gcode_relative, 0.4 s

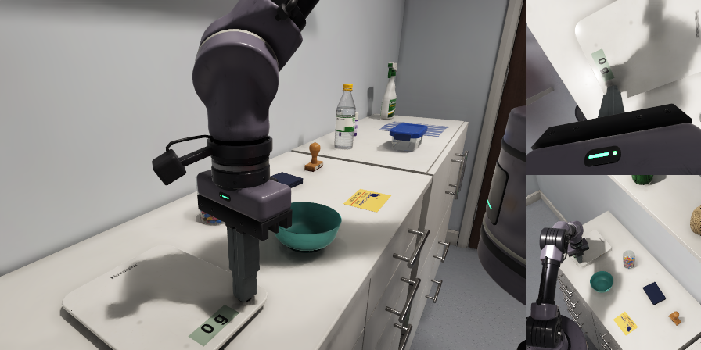R 402 405 35, -1 1 -100, 99 -16 -1, 0. Camera 182 671 306, 55 -77 -34, -82 -58 -1

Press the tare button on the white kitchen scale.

G91 G1 X-0.1 Y-0.1 Z-3.3 A0.0 B0.0 C0.0 S0.4
